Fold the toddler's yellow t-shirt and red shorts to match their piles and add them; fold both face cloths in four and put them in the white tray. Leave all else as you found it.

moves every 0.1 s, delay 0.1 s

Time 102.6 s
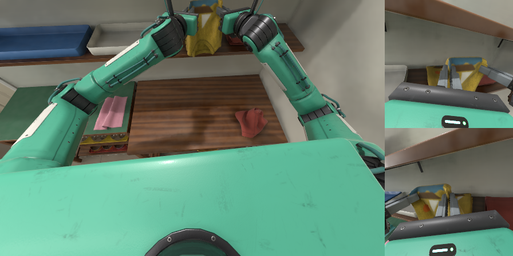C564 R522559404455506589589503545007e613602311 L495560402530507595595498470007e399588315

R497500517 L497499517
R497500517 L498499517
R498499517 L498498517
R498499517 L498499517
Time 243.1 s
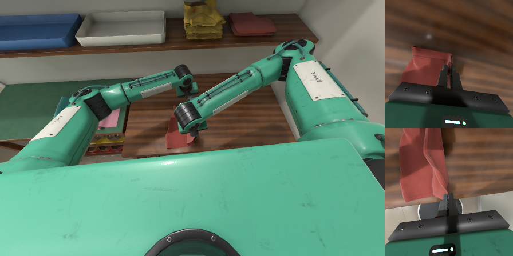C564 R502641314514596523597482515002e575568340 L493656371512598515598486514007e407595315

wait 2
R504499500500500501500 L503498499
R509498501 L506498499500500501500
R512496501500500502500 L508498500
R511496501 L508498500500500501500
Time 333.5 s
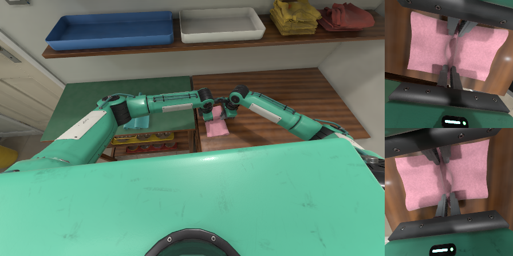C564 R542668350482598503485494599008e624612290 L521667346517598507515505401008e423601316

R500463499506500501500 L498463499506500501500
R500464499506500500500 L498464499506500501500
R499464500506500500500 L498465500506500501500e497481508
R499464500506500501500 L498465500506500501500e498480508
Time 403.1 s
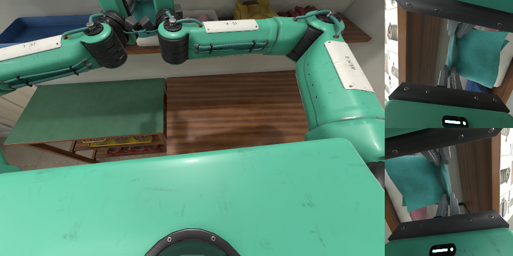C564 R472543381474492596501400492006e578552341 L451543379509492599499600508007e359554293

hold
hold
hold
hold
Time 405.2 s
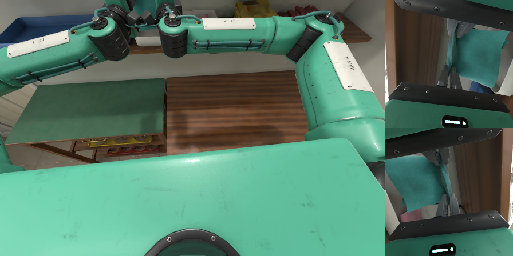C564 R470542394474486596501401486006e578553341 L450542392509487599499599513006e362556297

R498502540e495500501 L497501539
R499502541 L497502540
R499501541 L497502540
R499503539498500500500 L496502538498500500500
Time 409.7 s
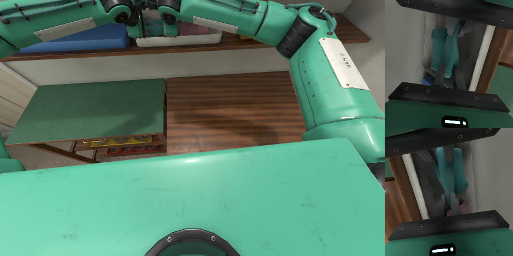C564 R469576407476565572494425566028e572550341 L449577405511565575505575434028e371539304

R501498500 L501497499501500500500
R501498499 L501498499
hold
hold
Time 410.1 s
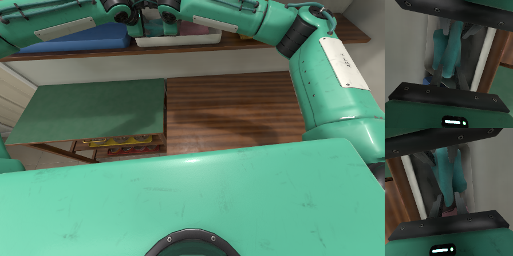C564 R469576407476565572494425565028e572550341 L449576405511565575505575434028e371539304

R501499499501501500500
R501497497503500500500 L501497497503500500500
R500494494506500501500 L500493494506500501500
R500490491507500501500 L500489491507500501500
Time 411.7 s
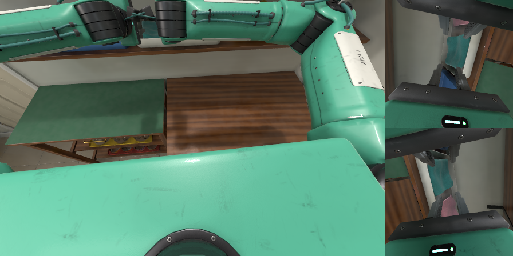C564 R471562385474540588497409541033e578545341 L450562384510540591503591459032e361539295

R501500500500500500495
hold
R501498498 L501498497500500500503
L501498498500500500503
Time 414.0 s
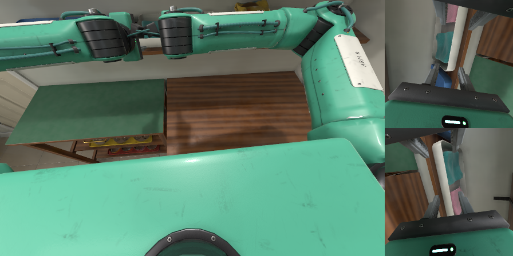C564 R479570370481547586496412548045e581547340 L452570367504548588504588452045e361540294

R516517479492501498500 L500517478492499500500e500499499
R517519480488500499504 L501519479489500499505e499499499
R519523481487500499500 L500524480487500499500
R519524482487500499504 L499524481487500499504
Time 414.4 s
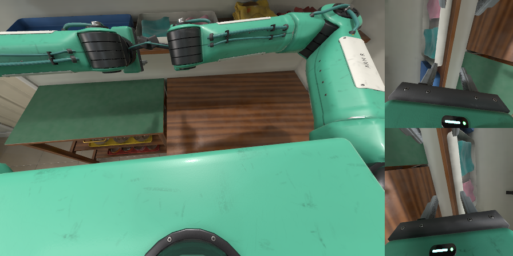C564 R485577363482558580495419558054e586550339 L452577360504558581505581442054e360540293

R521526483486500499500 L497526481486500499500
R522528484486501499505 L495528480486500499504
R523531484487500498500 L495531480487500499500
R524533485487500498504 L495533481487500499505
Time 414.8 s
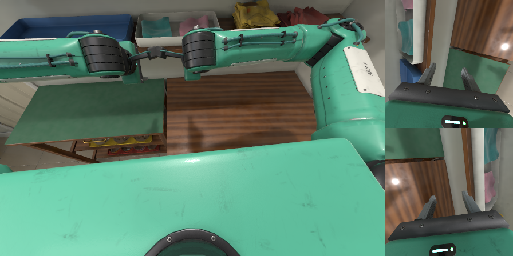C564 R494589356483573567494432573063e595557336 L450589352505573568506568427062e358544291

R526536486486500499500 L494535482486500499500e497509496
R527538486486500499504 L493536483487500499504
R528539486487500499500 L493538484487500499500
R528539486487500499505 L492539484487500499504
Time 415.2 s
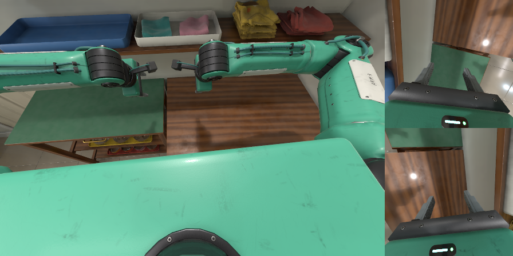C564 R505604350485585551493448585071e607565330 L447604345506585553507553415071e355549289

R530541487487500499500 L491542484487500499500
R532543488487500499504e531514477 L490544485487500499505
R533545489487500499500e529513476 L489545485486500499500
R532543490487500499500e524510478 L489543486487500499500
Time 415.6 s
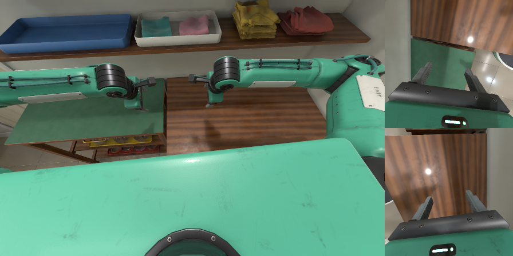C564 R518623345486593534492465593080e619571320 L443623339507593536508535407080e353556286

R521527494492500499500e515507486 L493528491492500499500
R508509497
hold
hold
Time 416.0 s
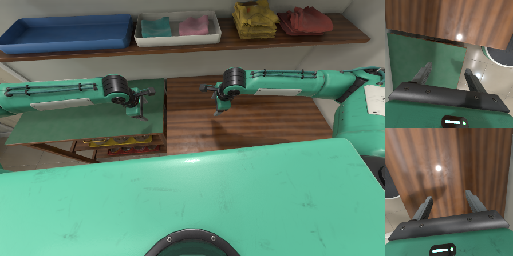C564 R525632343487596525492474596080e624573317 L441633336508596526508525404080e353559285

hold
hold
R499499500
hold
R499499500
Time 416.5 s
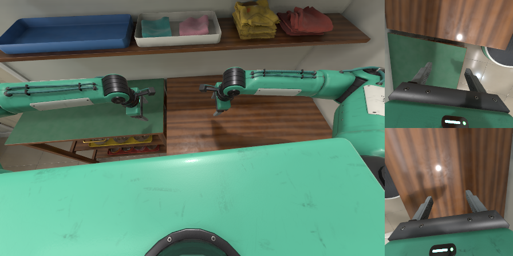C564 R524632344487596525492474596080e623573317 L441632336508596526508526404080e353559285

R500499500
hold
hold
hold
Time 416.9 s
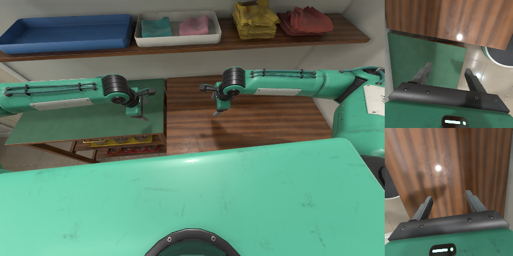C564 R524632344487596525492474596080e623573317 L441632336508596526508526404080e353559285

hold
hold
hold
hold
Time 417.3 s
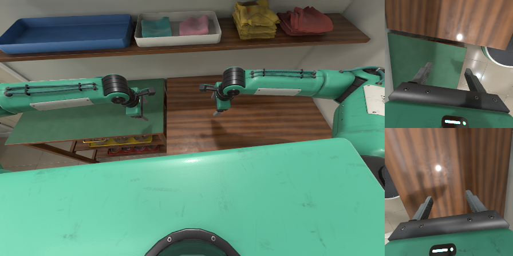C564 R524632344487596525492474596080e623573317 L441632336508596526508526404080e353559285

done
